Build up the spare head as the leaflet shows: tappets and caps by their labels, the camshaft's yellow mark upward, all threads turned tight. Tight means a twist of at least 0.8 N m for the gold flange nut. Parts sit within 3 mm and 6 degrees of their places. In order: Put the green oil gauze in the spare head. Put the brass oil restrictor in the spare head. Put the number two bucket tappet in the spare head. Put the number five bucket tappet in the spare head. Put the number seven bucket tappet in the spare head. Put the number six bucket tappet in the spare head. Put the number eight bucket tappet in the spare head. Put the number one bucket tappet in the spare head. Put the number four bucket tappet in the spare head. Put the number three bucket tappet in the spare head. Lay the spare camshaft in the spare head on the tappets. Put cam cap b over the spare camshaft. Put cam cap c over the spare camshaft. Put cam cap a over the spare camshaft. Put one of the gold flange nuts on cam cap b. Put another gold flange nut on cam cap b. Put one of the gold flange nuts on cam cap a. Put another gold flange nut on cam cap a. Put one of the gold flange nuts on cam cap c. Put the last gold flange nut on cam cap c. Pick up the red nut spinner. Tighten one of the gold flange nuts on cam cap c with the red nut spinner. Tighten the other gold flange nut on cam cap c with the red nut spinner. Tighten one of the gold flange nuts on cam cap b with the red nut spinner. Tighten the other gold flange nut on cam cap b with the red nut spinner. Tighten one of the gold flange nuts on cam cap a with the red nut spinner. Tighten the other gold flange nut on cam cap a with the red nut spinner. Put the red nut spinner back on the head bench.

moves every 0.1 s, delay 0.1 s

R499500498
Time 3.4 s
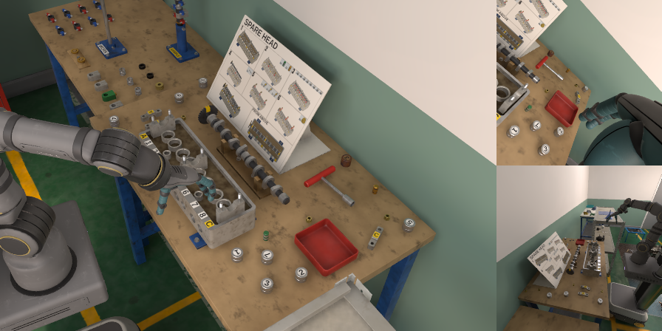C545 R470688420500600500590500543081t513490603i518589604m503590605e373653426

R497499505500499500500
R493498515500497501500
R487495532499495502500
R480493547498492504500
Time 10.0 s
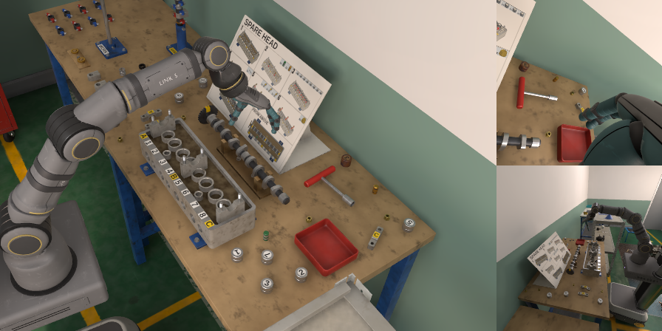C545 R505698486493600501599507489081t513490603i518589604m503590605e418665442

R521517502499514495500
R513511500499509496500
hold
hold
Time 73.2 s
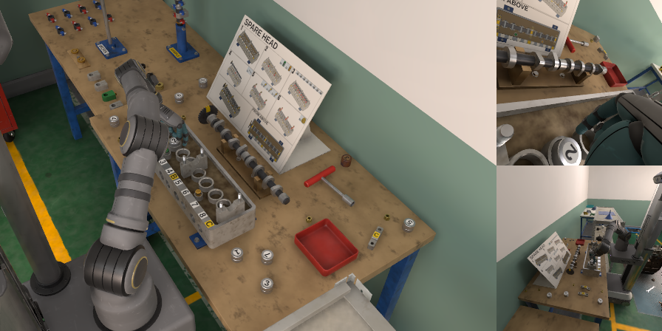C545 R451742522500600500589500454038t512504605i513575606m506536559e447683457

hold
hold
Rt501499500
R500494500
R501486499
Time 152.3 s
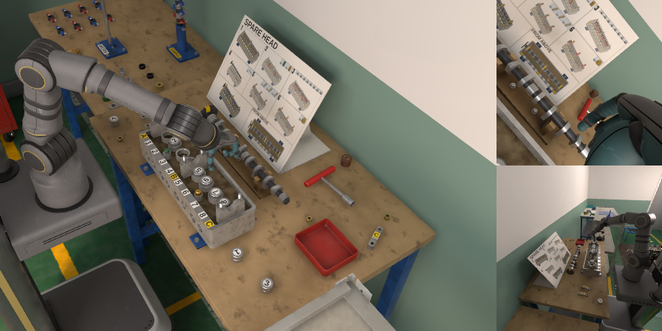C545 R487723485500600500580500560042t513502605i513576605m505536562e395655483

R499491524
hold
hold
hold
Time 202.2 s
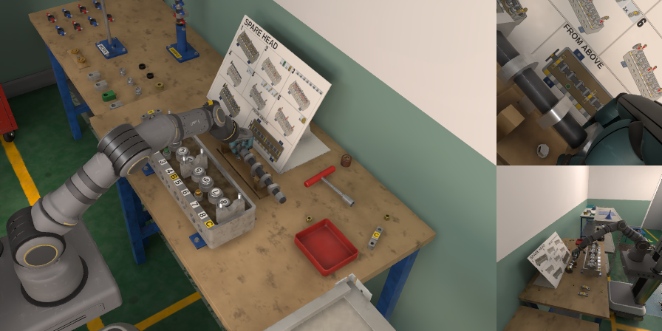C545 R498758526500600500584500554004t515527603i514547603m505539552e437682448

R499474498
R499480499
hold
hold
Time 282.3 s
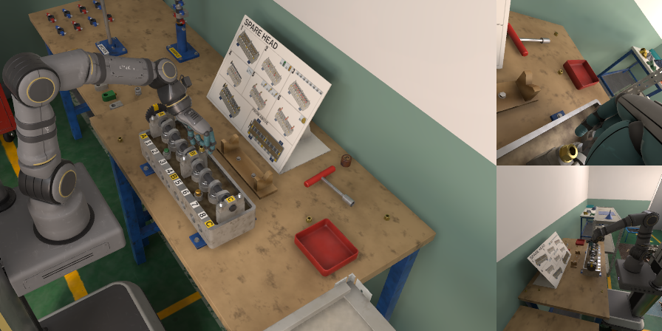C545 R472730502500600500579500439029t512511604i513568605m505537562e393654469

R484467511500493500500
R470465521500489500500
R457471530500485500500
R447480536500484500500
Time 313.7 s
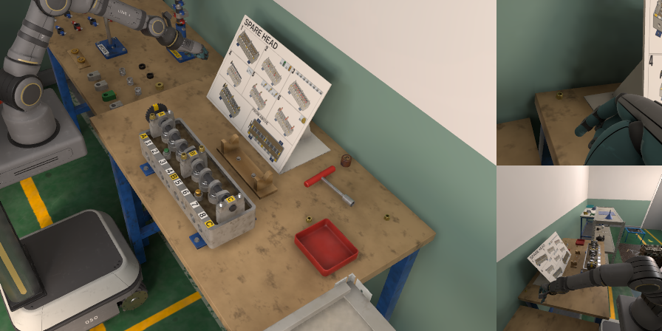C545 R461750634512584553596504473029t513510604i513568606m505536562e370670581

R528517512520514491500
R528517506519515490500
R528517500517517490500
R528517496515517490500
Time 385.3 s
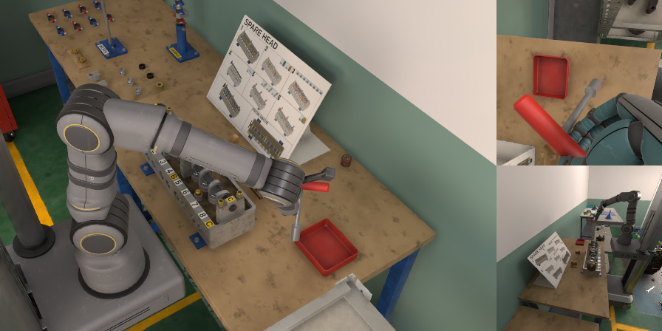C545 R522691434517532593497595468014t512526604i518553605m503553605e438629412

B493540500
B491550500
B490558499
B489562499
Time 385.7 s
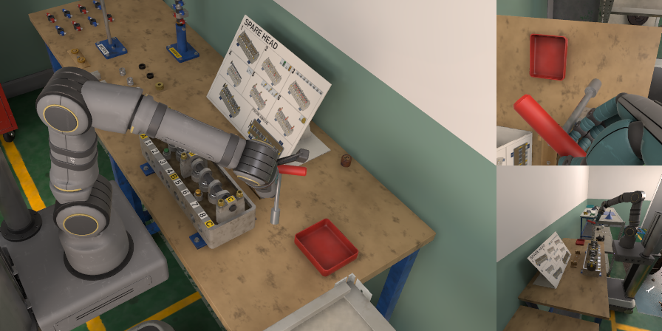C545 R509691449517532593497595468014t512526604i518553605m503553605e424629426

B488562499
B489559500
B490552500
B493542500
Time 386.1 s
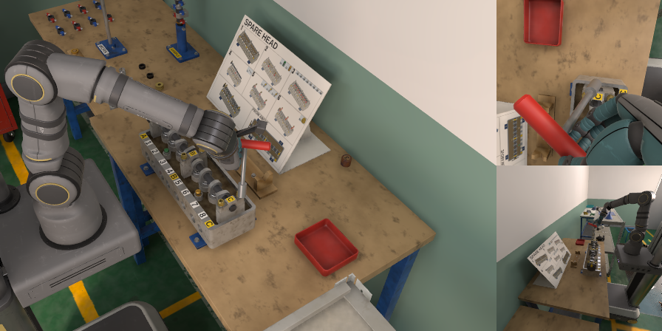C545 R491691467517532593497595468014t512526604i518553605m503553605e407629444

B495529500
B497515500
hold
hold
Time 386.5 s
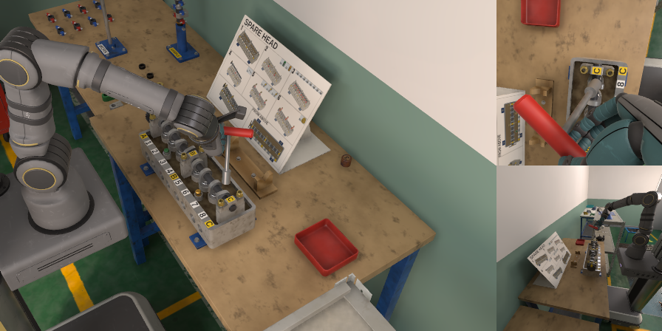C545 R486691473517532593497595468014t512526604i518553605m503553605e402629450

hold
hold
hold
hold
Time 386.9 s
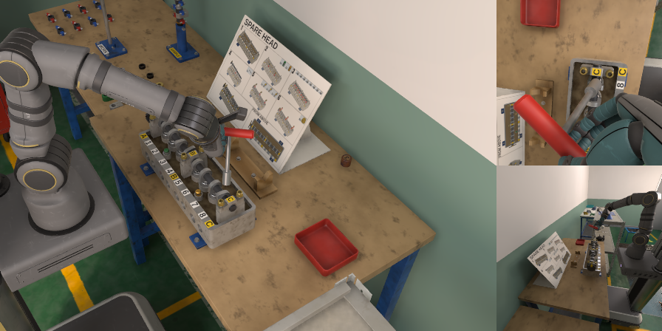C545 R486691473517532593497595468014t512526604i518553605m503553605e402629450

R501492500
R500486498500501500500
R497494489501505500500
R495509479502510499500
R495522479503511499500
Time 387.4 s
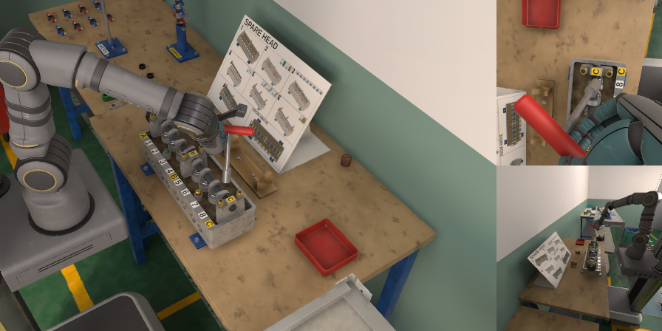C545 R486689472518532593497595468014t512526604i518553605m503553605e401629450

R496525485502509499500
R498519492
R499511497
R500504499500501500500
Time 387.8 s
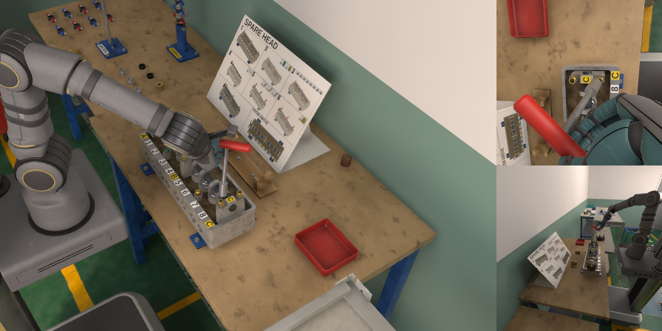C545 R484695466528529591495596471014t512526604i518553605m503553605e399629449

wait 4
R501500501
hold
R501500502
hold
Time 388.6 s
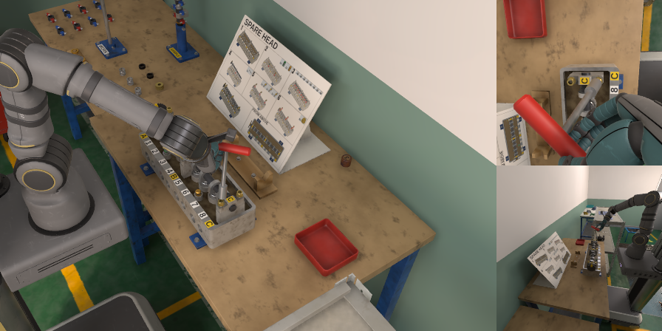C545 R484696466529529591494596471014t512526604i518553605m503553605e399629449

hold
hold
hold
R500500499501501500500
R500500499502502499500
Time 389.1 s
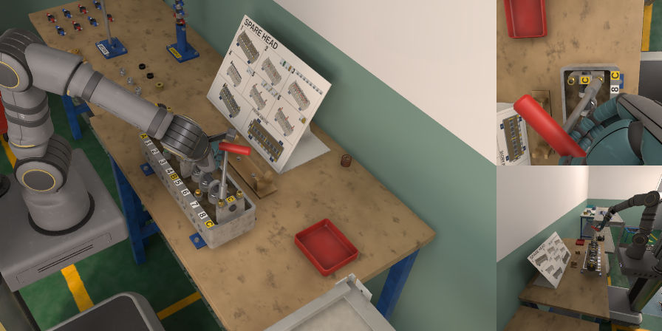C545 R484696467529529591494596471014t512526604i518553605m503553605e399629449

R499500499502503499500t502519493
R499500499503504499500
R499501499
R500503499
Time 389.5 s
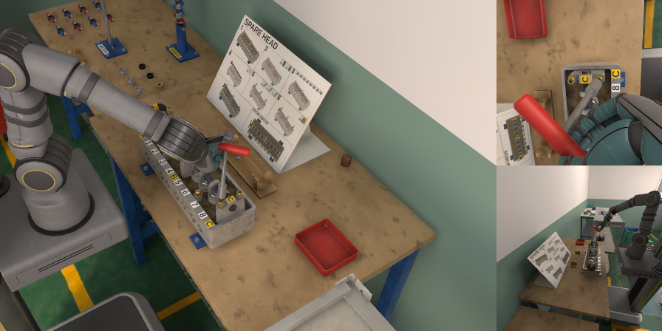C545 R484696466532526591494596474014t513526604i518553605m503553605e398629449

R500505500
R500506500
R500505500
R500504498
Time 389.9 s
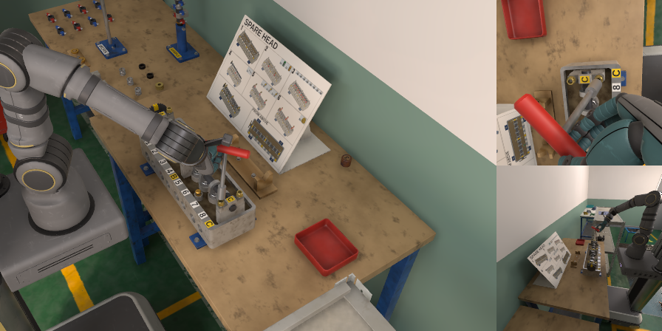C545 R484698466533526591494597475014t513526604i518553605m503553605e398629449

R500502497
R500501496500501499500
R500500495
R499500494501500499500
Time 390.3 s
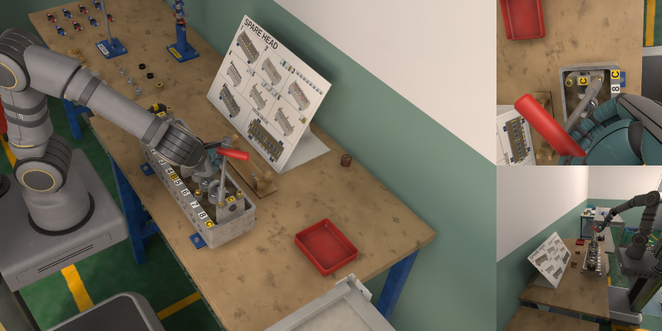C545 R484699465533525591495597475014t513526604i518553605m503553605e398629449

R499500493503500499500
R498500493505500499500
R498500493506500499500
R498499493507500498500
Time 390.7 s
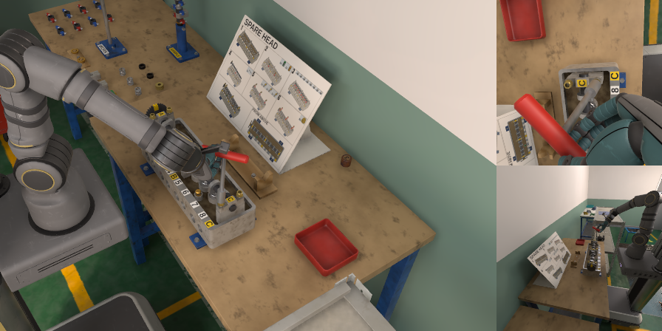C545 R483699463534522591496597478014t513526604i518553605m503553605e398629449

R499499492507500498500
R499499492507500498500
R498500492507500498500
R498500493507500498500
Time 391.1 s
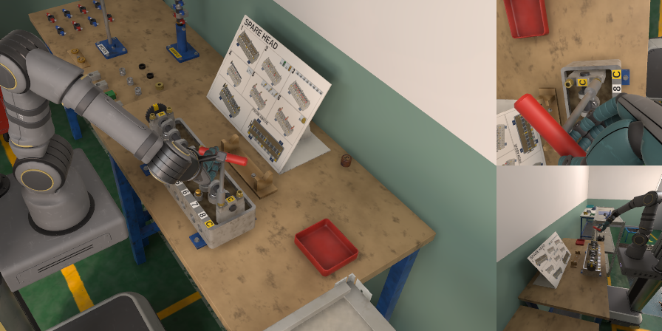C545 R482698461534514593498599486014t513526604i518553605m503553605e400629448

R498501493507500498500
R498500493507500498500
R499501492507499498500
R499500492507497498500
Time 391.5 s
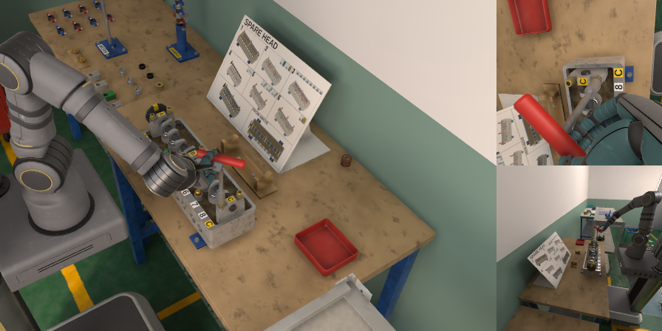C545 R481698459534505594501600494014t513526604i518553605m503553605e403629447

R500501492507495498500
R500501492507493498500
R499501494506496499500
R499501497504506499500
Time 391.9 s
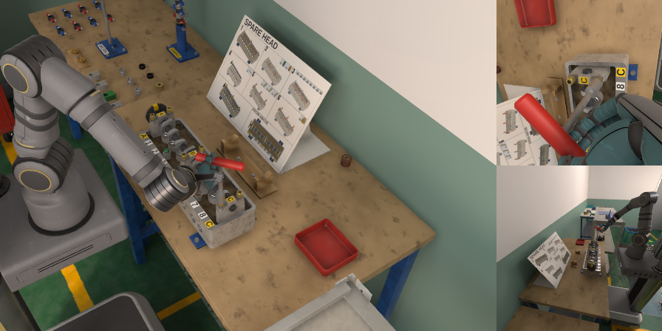C545 R481698456529498596503600501014t513526604i518553605m503553605e407630447

R498501501502515499500
R497500504500521500500
R498501505500521500500
R498501504500517500500
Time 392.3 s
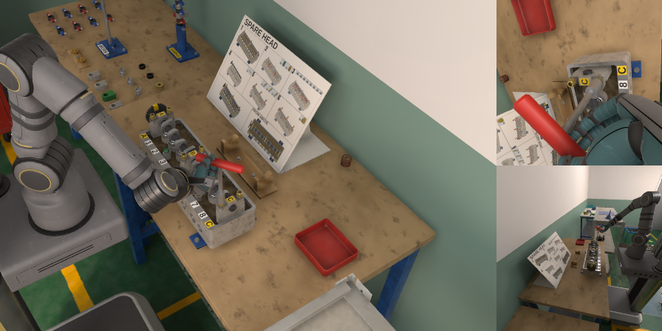C545 R481699456543496590504600503014t513526604i518553605m503553605e404629447

R499502502500512500500
hold
hold
hold
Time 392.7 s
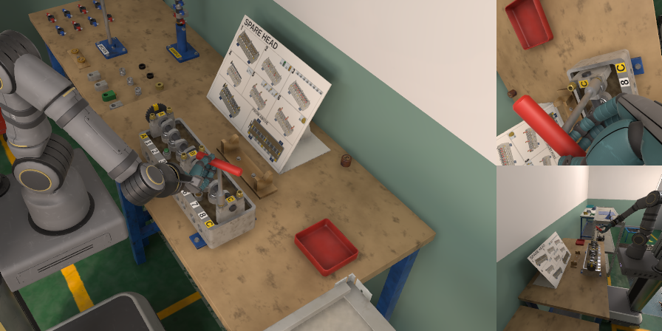C545 R481699457554496584504600502014t513526604i518553605m503553605e396629448

R501500501
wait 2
Rt501510497i500493498m500496498
Rt500501500i500499500m500499500
Rt500499500i500501500m500501500
Rt500499500i500502500m500502500
Rt500498500i500502500m500502500
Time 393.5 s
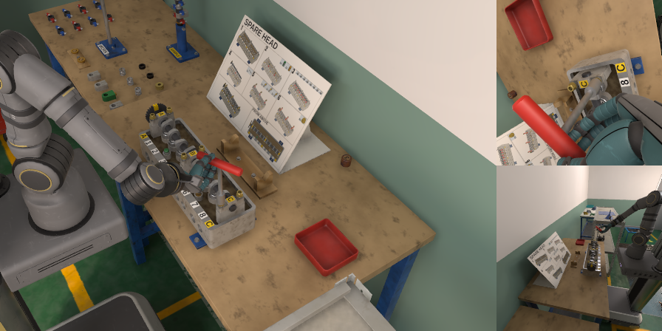C545 R481699457554496584504600502017t513525604i518555605m503554605e396629448

Rt500497500i500502500m500503500
R501499500t500492500i500508500m500508500
Rt500487500i500514499m501515499
Rt500483500i499521498m501519499
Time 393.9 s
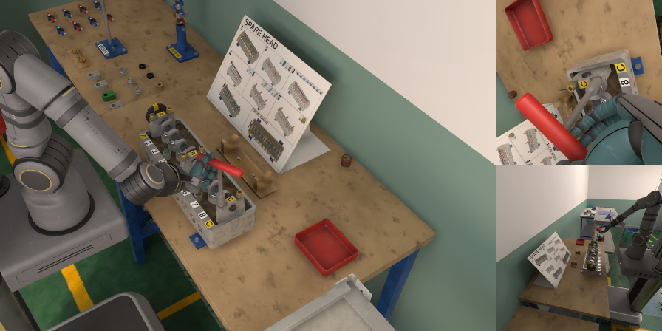C545 R481699457554496584504600502032t513518604i518563605m503563605e395629448

Rt500481500i500519499m501519499
Rt500481500i500517500m500517500
Rt500484499i500509501m500512500
hold
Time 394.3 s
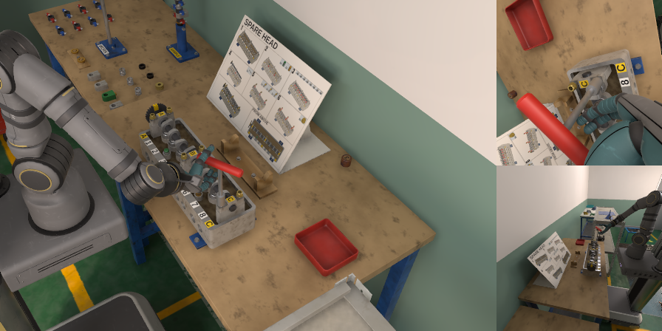C545 R481699457554496584504600502077t512496605i518586605m504585605e395629448

Ri500502500m500503500
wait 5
R500500499
R498501495
R494501489
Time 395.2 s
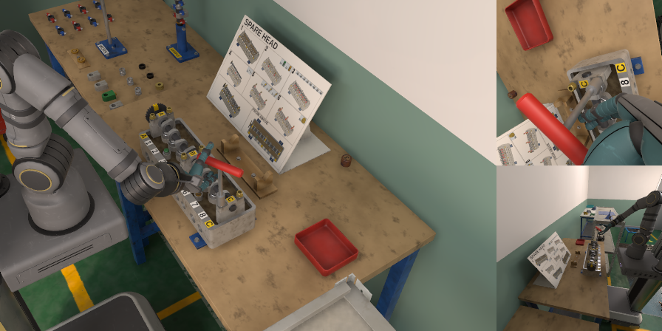C545 R481699456554496584504600502081t512492604i518587605m504587605e395629448

R490500482499499501500
R487498476497496501500
R490493476492490502500
R497486481485482503500
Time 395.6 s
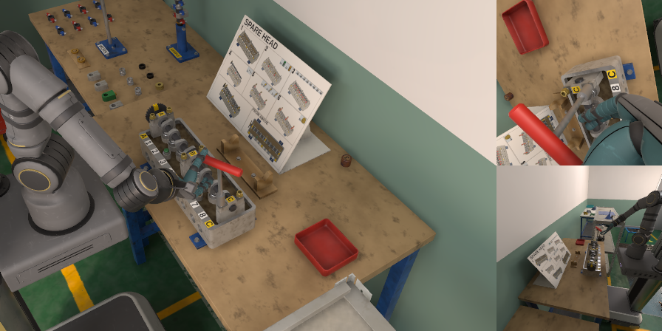C545 R477699451553498585504600501081t512492604i518587605m504587605e395629447

R505480488479474504500
R510475495475469505500
R513474499474467505500
R514474502473466505500
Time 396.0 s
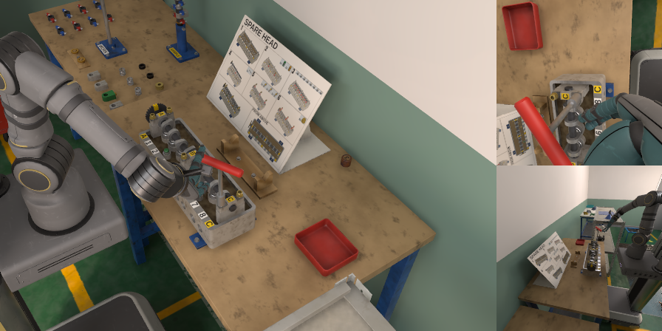C545 R477694448528519594502598480081t512492604i518587605m504587605e398629447

R513476505473466503500
R512479510473466500500
R510483516474466496500
R508488522475466492500
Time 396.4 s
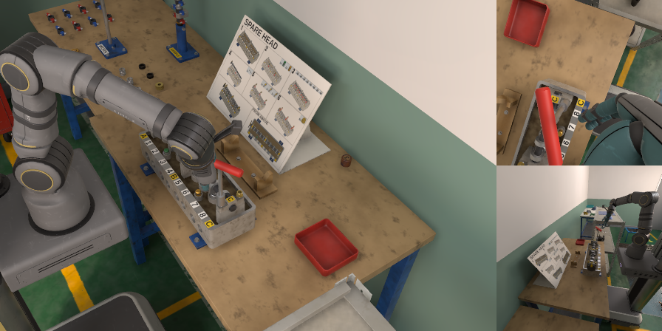C545 R480687449488550586513586451081t512491604i518587605m504587605e406630449

R505492527476466488500
R503495530477466485500
R502497532477466484500
R501499533477466483500
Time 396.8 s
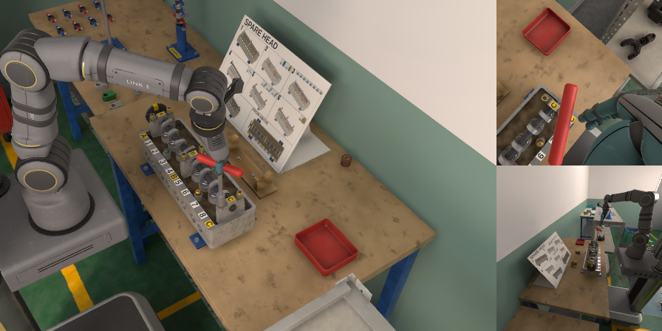C545 R481686457469573561544568441081t512491604i518587605m504587605e403629451

R501500533478467483500
R500501533478467484500
R499506530481470485500
R499513524485476488500
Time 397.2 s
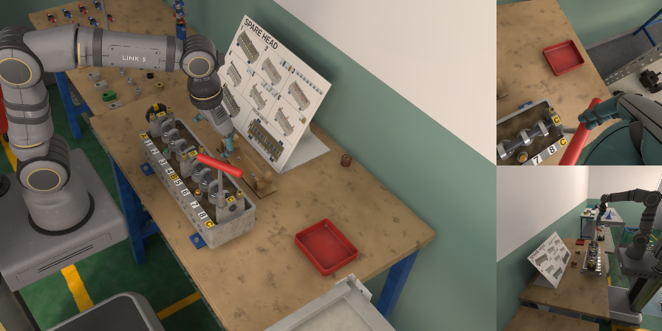C545 R481686465466588533571547447081t512491604i518587605m504587605e399629452

R500521516490484492500
R501524509
R501522504
R500515501
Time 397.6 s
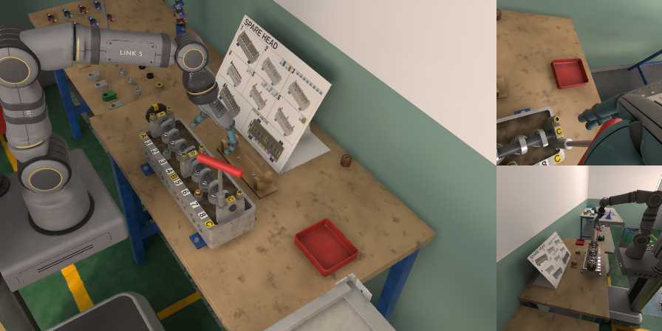C545 R481692470469594516583535457081t512491604i518587605m504587605e397629452

hold
hold
hold
R501500500
hold
